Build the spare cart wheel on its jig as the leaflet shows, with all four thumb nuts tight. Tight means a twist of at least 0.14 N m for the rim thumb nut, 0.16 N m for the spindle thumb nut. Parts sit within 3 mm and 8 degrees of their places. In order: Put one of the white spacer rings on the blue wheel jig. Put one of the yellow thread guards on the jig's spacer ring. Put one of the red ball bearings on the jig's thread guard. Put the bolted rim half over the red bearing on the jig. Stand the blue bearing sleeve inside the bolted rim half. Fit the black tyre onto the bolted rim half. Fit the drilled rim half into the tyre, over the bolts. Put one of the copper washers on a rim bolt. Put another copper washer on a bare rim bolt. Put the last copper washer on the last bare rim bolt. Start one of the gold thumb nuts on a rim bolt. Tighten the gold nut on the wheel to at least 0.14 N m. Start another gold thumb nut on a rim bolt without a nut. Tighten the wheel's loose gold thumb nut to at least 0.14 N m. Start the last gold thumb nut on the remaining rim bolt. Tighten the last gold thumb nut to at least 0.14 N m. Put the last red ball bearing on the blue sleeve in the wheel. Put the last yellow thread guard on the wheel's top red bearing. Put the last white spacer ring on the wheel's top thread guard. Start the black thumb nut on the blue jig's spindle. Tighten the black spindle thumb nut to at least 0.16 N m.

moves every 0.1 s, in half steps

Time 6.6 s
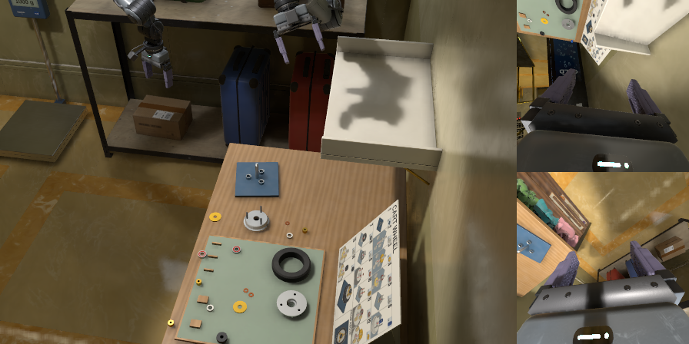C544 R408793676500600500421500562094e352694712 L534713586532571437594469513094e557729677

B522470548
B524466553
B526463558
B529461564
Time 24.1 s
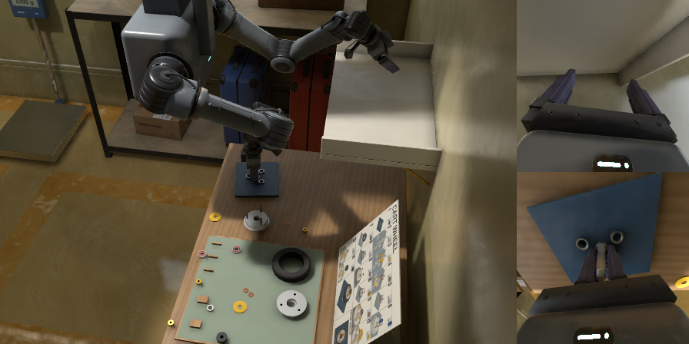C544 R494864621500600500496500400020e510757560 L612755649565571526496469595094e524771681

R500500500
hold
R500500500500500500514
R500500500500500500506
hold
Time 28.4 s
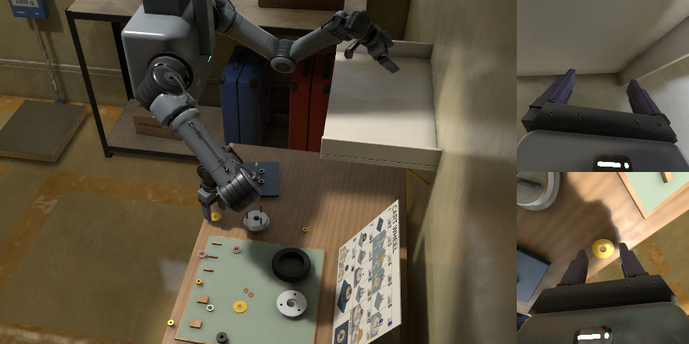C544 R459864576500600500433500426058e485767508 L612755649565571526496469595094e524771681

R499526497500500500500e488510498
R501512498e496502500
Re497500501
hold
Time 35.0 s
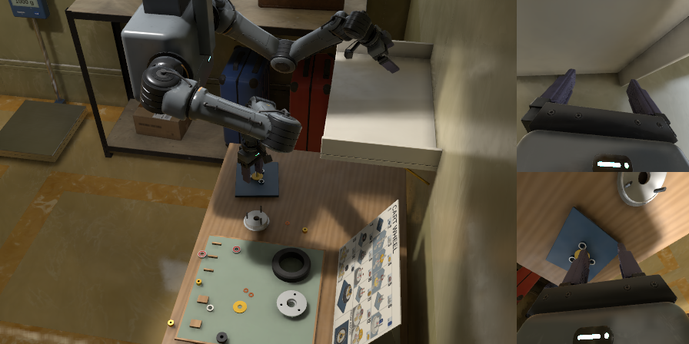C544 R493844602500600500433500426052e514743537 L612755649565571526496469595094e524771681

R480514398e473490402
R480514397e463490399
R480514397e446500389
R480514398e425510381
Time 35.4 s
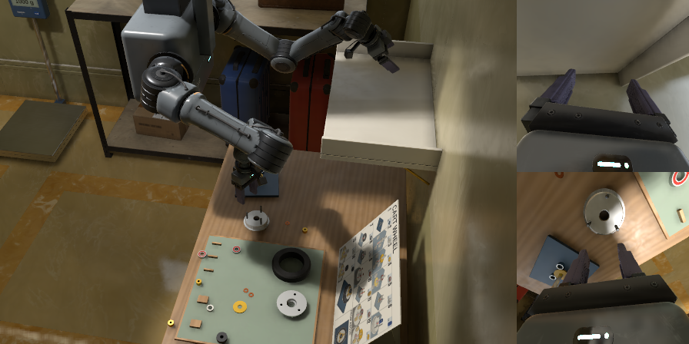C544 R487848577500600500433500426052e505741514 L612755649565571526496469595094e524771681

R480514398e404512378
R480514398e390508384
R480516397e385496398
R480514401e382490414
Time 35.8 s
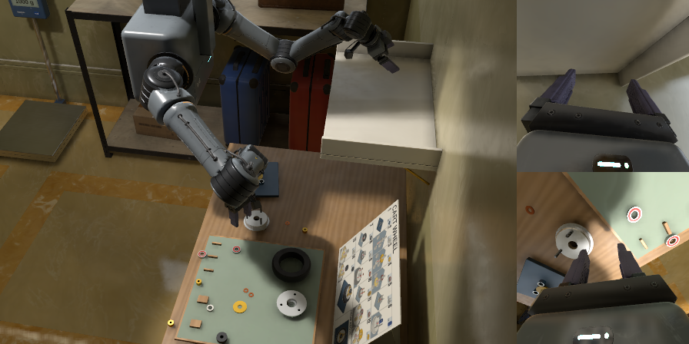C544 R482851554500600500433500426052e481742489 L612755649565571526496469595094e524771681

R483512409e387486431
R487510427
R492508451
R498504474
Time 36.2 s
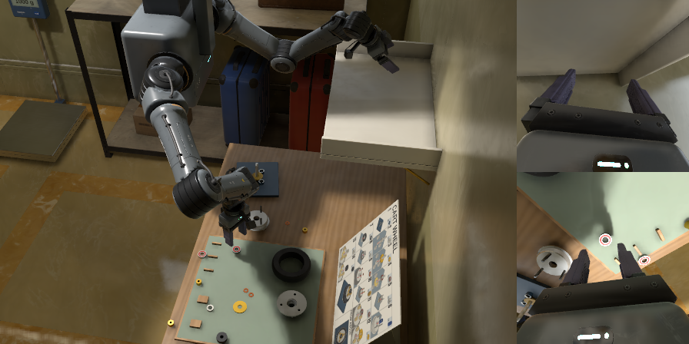C544 R479853538500600500433500426052e462739479 L612755649565571526496469595094e524771681

R498502492
R498500499
hold
hold
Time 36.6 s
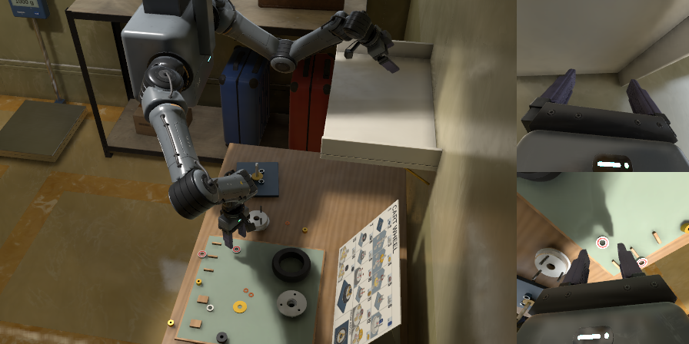C544 R479853537500600500433500426052e461739478 L612755649565571526496469595094e524771681

R500516500500500500492
R502534501
R500542500
R500542500
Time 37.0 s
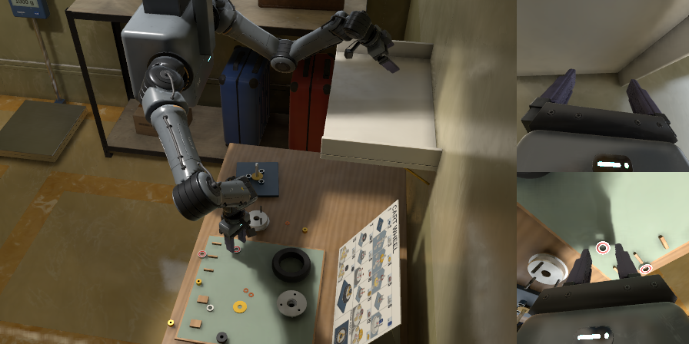C544 R479861537500600500433500426044e462742480 L612755649565571526496469595094e524771681

R500536500
R500526500
R500512500
R500504500
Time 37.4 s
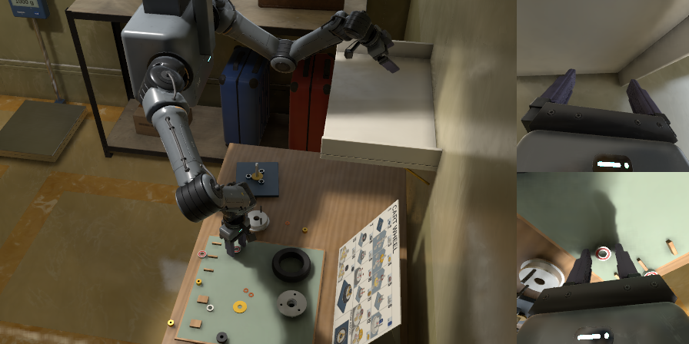C544 R479865537500600500433500426044e463745481 L612755649565571526496469595094e524771681

hold
hold
R500500500500500500473
hold
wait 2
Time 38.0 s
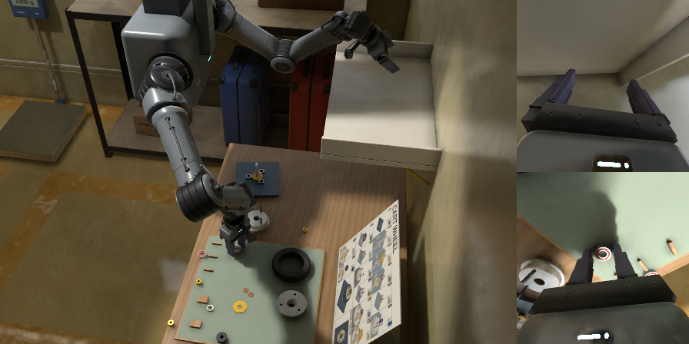C544 R479865537500600500433500426031e463745481 L612755649565571526496469595094e524771681

hold
hold
R500496500
R500482500
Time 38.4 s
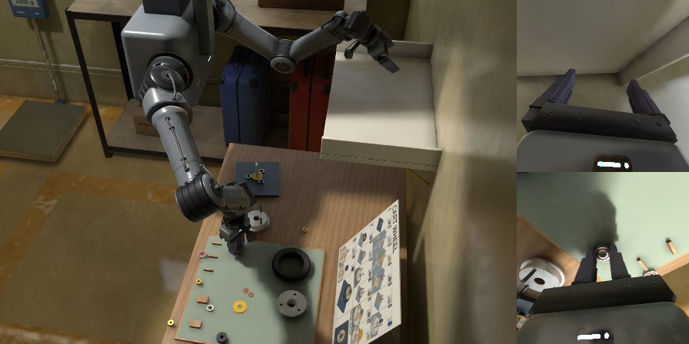C544 R479865537500600500433500426026e463745481 L612755649565571526496469595094e524771681

R500464504
R503444524
R509432548e538484514
R511440572
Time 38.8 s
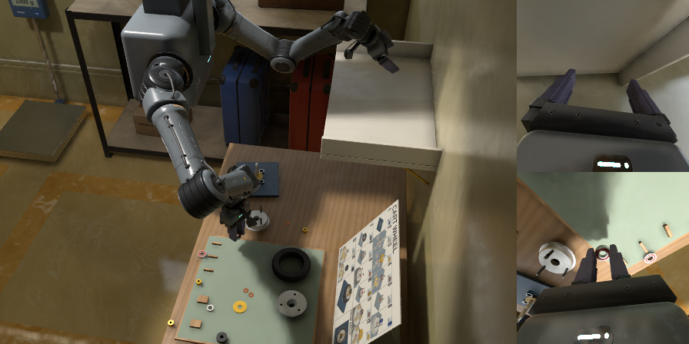C544 R480852544501600500433500426026e466741481 L612755649565571526496469595094e524771681

R514456589
R512470600
R514478601
R514484601e595526598
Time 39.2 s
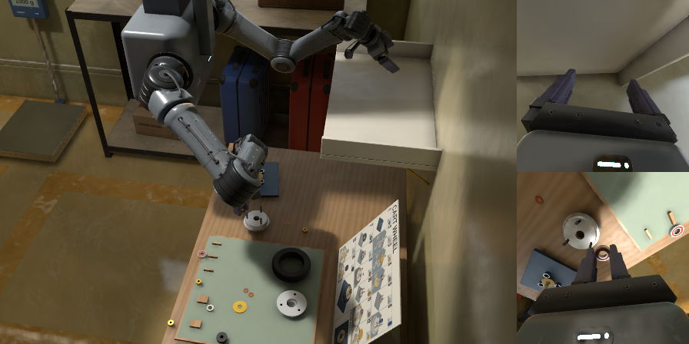C544 R483846563500600500433500426026e485746495 L612755649565571526496469595094e524771681

R513490602
R515492603
R515492603e574500617
R513492602e575476626
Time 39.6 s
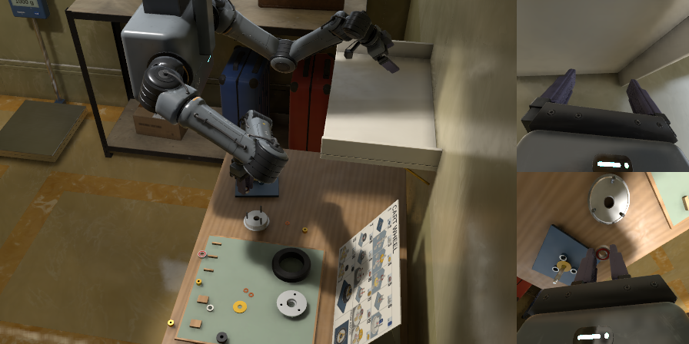C544 R487844589500600500433500426026e504750519 L612755649565571526496469595094e524771681

R516492602e559476622
R514492601e538488611
R512492600e529480611
R514492593e519482601
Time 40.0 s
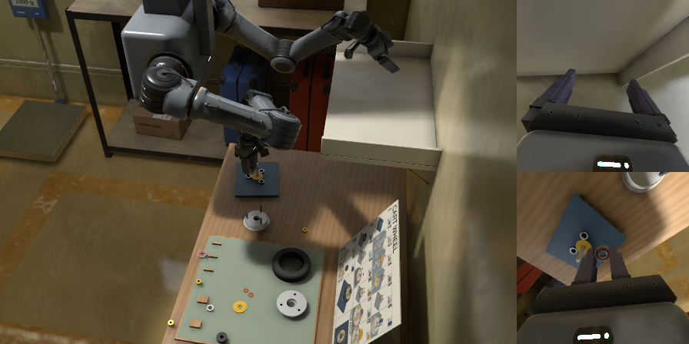C544 R491842611500600500433500426026e514745545 L612755649565571526496469595094e524771681

R513494582e507494581
R507496558e500500555
R503496536
R502498517
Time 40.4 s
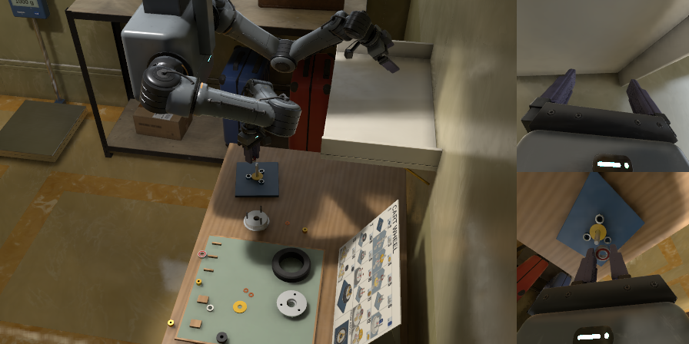C544 R492841622500600500433500426026e515744558 L612755649565571526496469595094e524771681

hold
hold
hold
R514508496
R524516493
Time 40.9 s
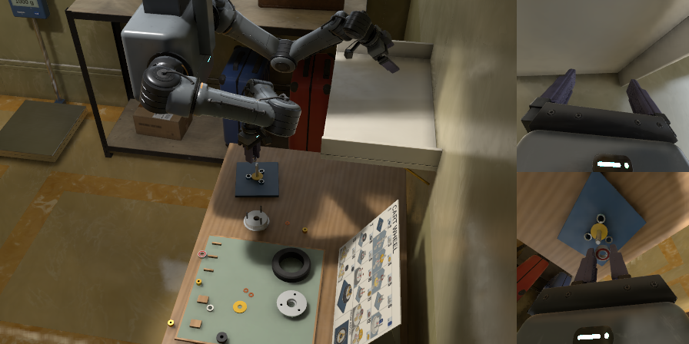C544 R494842622500600500433500426026e515745558 L612755649565571526496469595094e524771681

R520520492
R508520498
R504520502
R502522501
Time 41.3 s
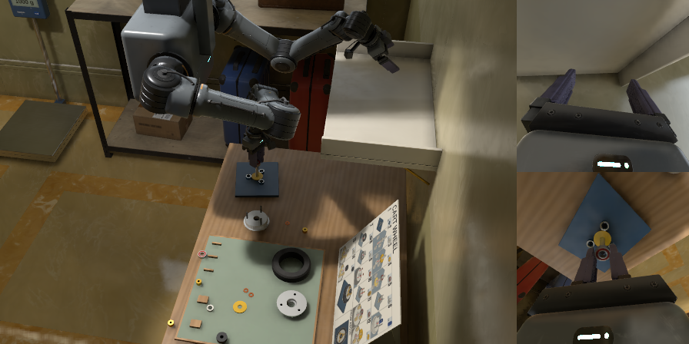C544 R496846621500600500433500426026e515747557 L612755649565571526496469595094e524771681

R501530498
R500538500
R500544500
R499546497
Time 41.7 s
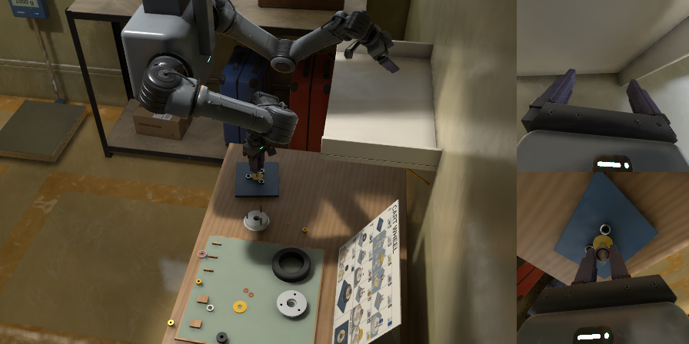C544 R497853621500600500433500426026e513751558 L612755649565571526496469595094e524771681

R501538498
R501526498
R501512498
hold
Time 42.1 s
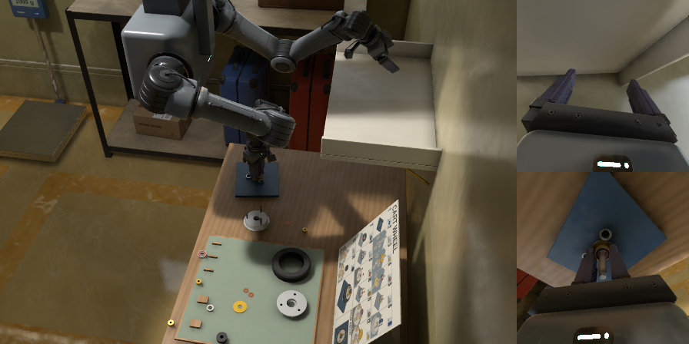C544 R497861621500600500433500426026e511755558 L612755649565571526496469595094e524771681

hold
R501500498500500500540
R501500498500500500540
R501500498500500500540
R500500500500500500540
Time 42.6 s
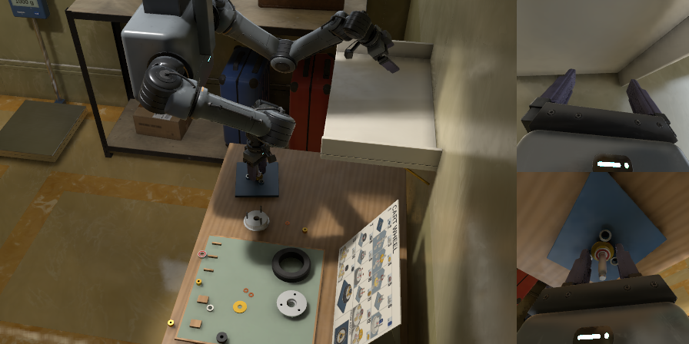C544 R497861621500600500433500426053e511755558 L612755649565571526496469595094e524771681

R499500502500500500540
R499500502500500500534
hold
hold
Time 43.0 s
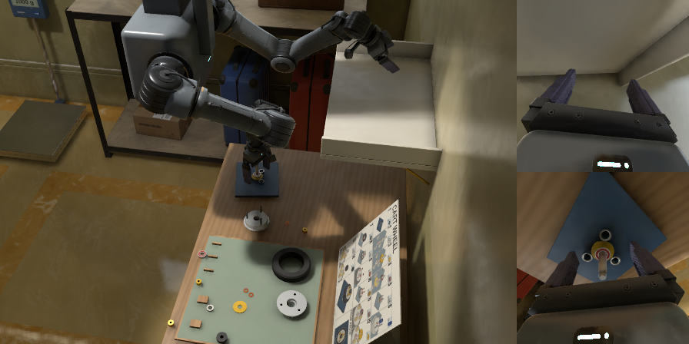C544 R497861621500600500433500426094e511755558 L612755649565571526496469595094e524771681

R500490500
R500472500
R500448500e514468499
R500426500e520454497
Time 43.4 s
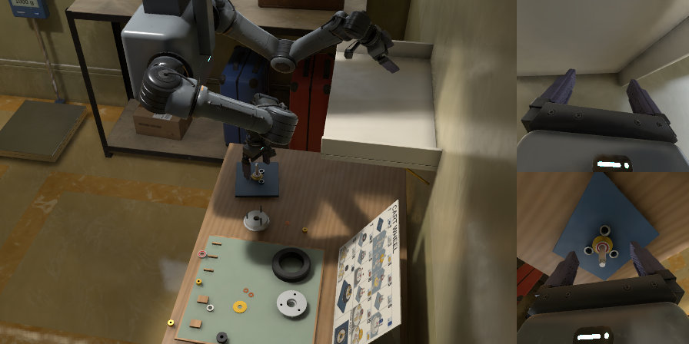C544 R496852621500600500433501426094e513751558 L612755649565571526496469595094e524771681

R499426488
R500444466
R501470439
R501494414
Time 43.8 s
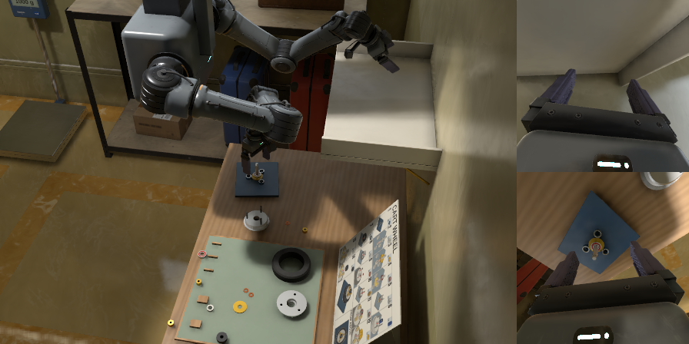C544 R496842612500600501433501426094e516743549 L612755649565571526496469595094e524771681

R499510400
R498518397
R499522400e476490405
R500522398
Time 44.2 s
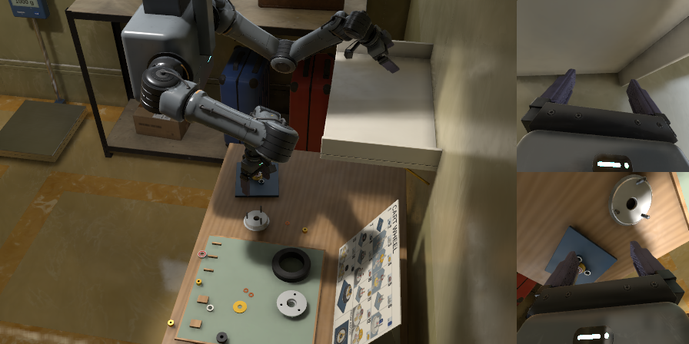C544 R496846589500600500433500426094e511741528 L612755649565571526496469595094e524771681

R501520401
R499520409
R499516429
R500510453
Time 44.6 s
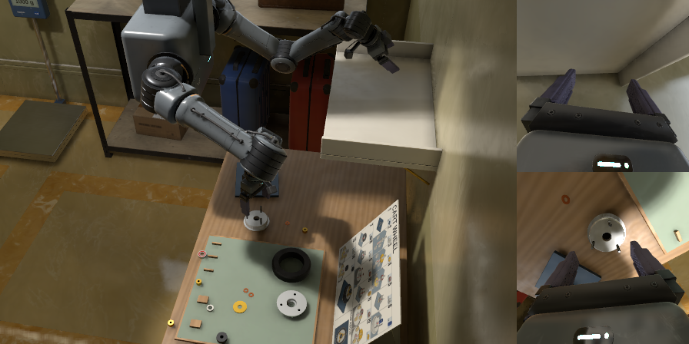C544 R495850571500600500433500426094e502739510 L612755649565571526496469595094e524771681

R500504475
R500502491e491504491
Re495506497
hold
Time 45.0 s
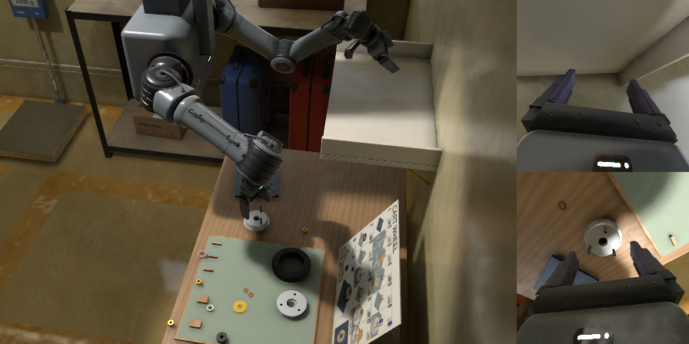C544 R495850569500600500433500426094e500740506 L612755649565571526496469595094e524771681

hold
R500514500
R500530500
R500540500
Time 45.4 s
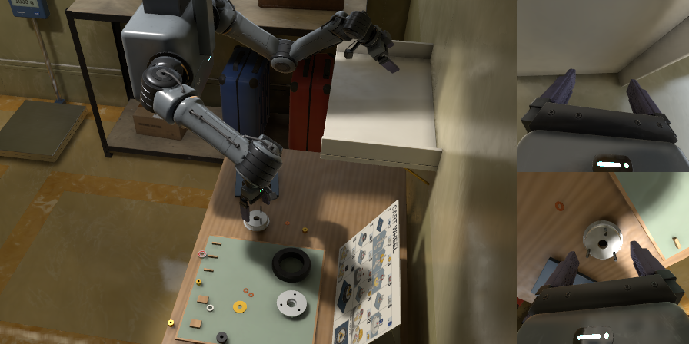C544 R495855569500600500433500426094e499742507 L612755649565571526496469595094e524771681

R500544500e488536505
R500542500e480542499
R500536500500500500500e484536500
R501528498
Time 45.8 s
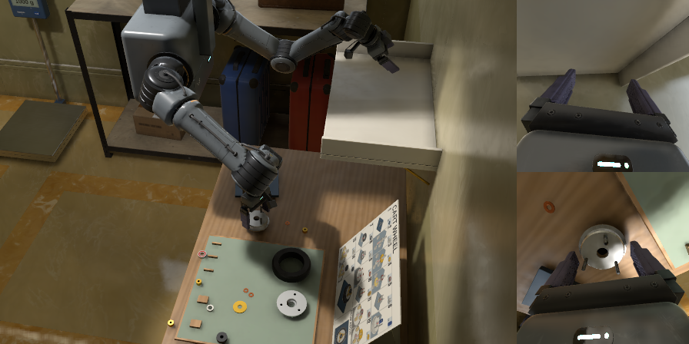C544 R495863569500600500433500426094e496750507 L612755649565571526496469595094e524771681

R500522500
R500512500
hold
hold
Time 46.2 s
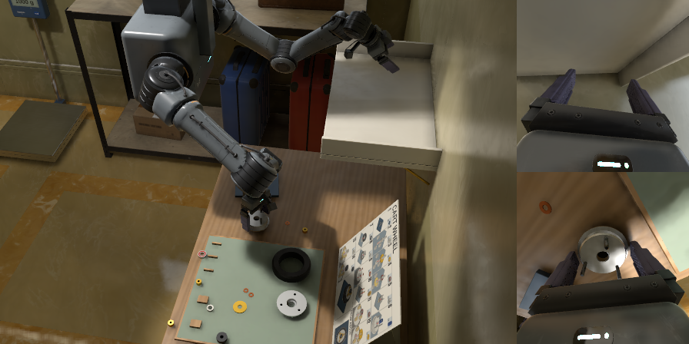C544 R495865569500600500433500426094e496752508 L612755649565571526496469595094e524771681

hold
R500500500500500500473
hold
hold
hold
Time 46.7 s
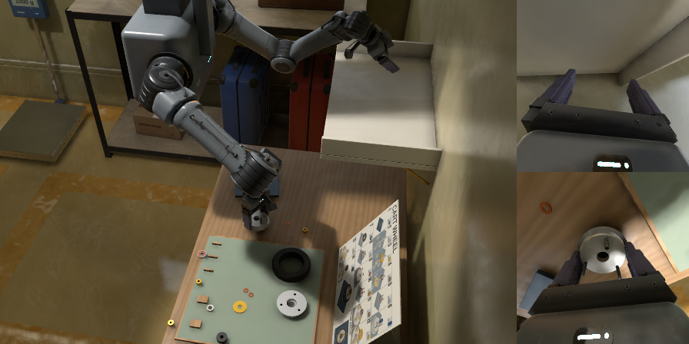C544 R496865569500600500433500426077e496751508 L612755649565571526496469595094e524771681

hold
hold
R500498500
R500484500
R499466502
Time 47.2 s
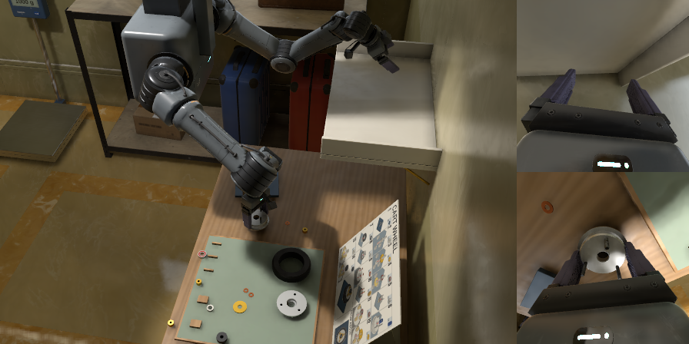C544 R496863569500600500433500426076e496751507 L612755649565571526496469595094e524771681

R498440508
R496420520
R494418540e533464527
R490428561 L500500500
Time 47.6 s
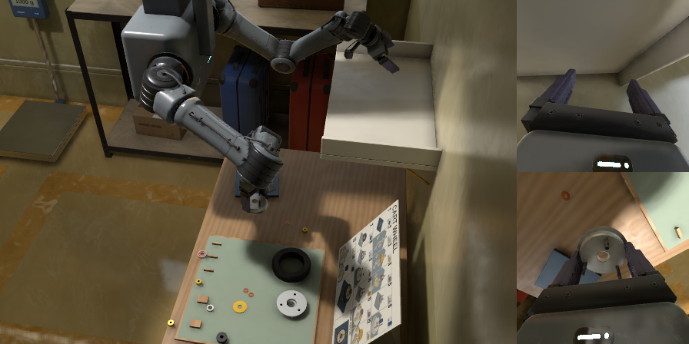C544 R494847575500600500433500426076e500744508 L612755648565571526496469595094e524771681

R486444577
R482460585
R482474593e545502603
R480484596e546486618
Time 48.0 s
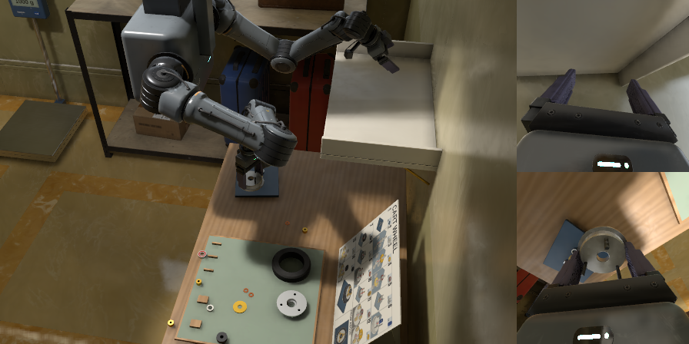C544 R491839595500600500433500426076e510743526 L612755649565571526496469595094e524771681

R482492597e536486619
R482496593e525486615
R483502586e512494604
R487508575e500508584
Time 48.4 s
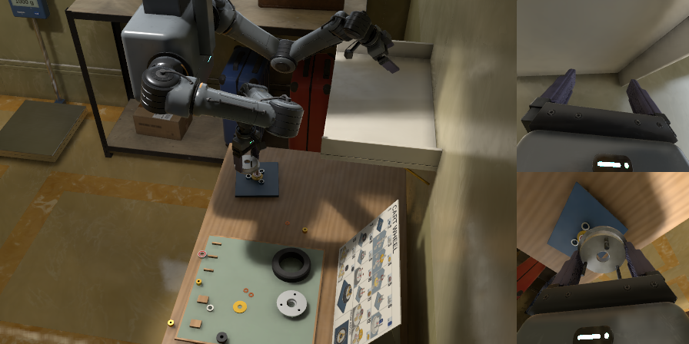C544 R488839615500600500433500426076e516741552 L612755649565571526496469595094e524771681

R488508552e496512554
R493504530
R498502512
hold
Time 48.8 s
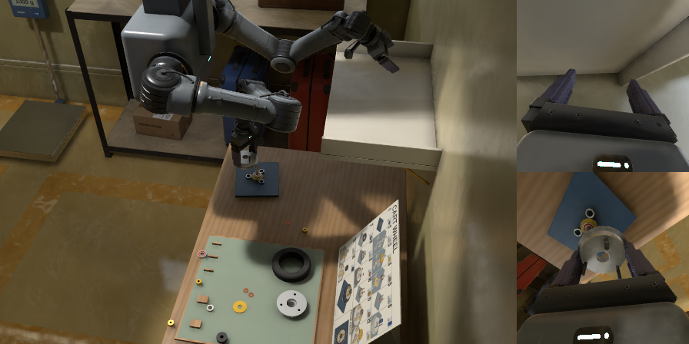C544 R486841621500600500433500426076e516743560 L612755649565571526496469595094e524771681

hold
hold
R518500500
R537500504
R546502504500502500500
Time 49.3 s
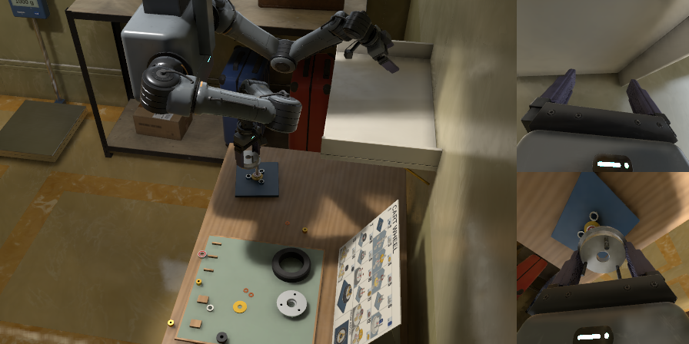C544 R490841621500600500433500426076e516742559 L612755649565571526496469595094e524771681

R544506503
R529514502
R512520499
R502532501
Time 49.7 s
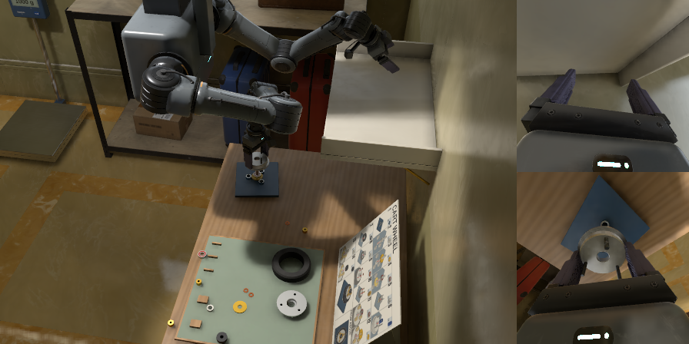C544 R497843621500600500433500426076e516743558 L612755649565571526496469595094e524771681

R500542500
R500546500
R500546500
R500536500
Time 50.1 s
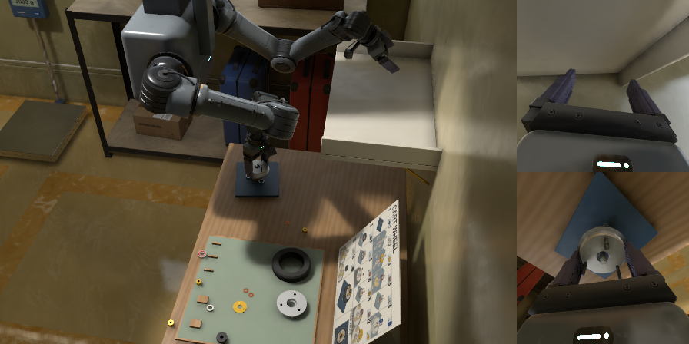C544 R497854621500600500433500426076e514749559 L612755649565571526496469595094e524771681

R500526500
R500520500e496508507
R500516500e498504508
R500508500
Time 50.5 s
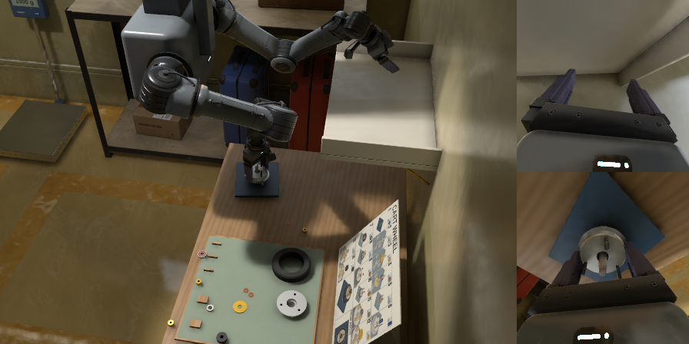C544 R497860621500600500433500426076e513751560 L612755649565571526496469595094e524771681

hold
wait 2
R501500498500500500514
R501500498500500500511
hold
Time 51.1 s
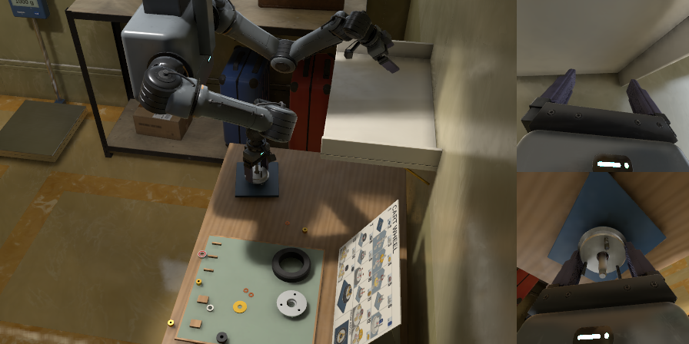C544 R496860621500600500433500426076e513752560 L612755649565571526496469595094e524771681

hold
R500498500
hold
R499496502
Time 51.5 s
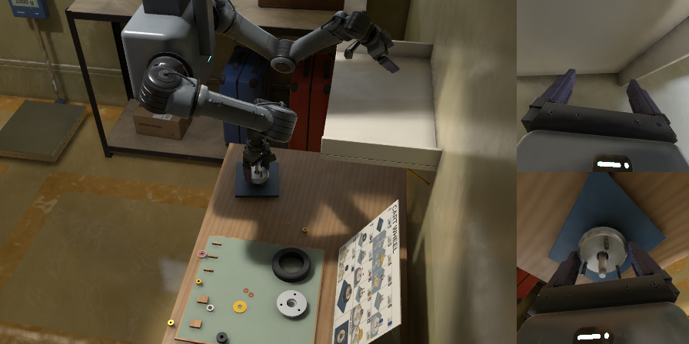C544 R497860621500600500433500426087e513751560 L612755649565571526496469595094e524771681

R500482500
R500462500
R500438500
R502428496498500499500
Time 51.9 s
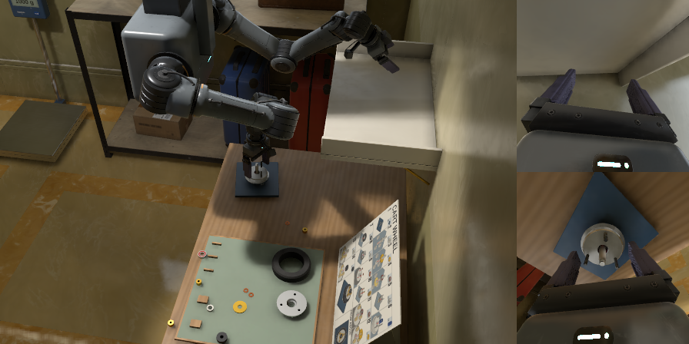C544 R497852621500600500433500426087e515747559 L612755649565571526496469595094e524771681

R505442478494506499500
R509466453489514499500
R514486423488514496500e506478460
R518498403488514496500e503480443
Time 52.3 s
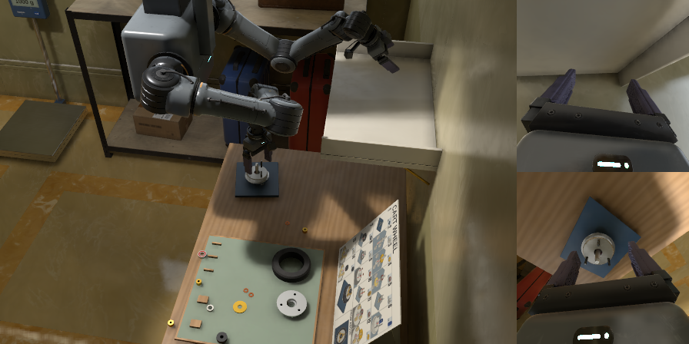C544 R498843611502600494427497431087e516741553 L612755649565571526496469595094e524771681

R521506393488514496500e499484434
R519508392487514495500
R519508392487516495500
R518508394487516495500
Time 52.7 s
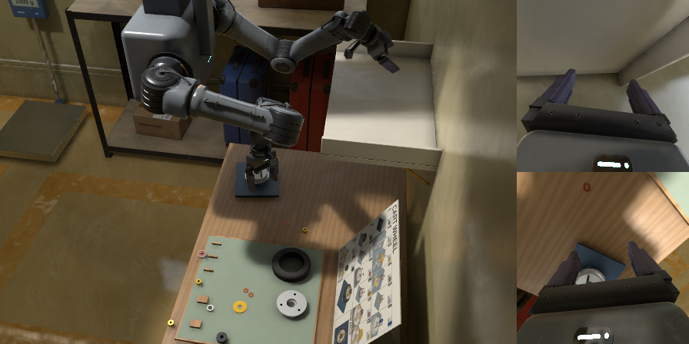C544 R502844588504599484420494441087e515738538 L612755649565571526496469595094e524771681

R519508392486516497500
R521506393486516497500
R521506393487516495500e482484440
R518508394488516496500e481478442
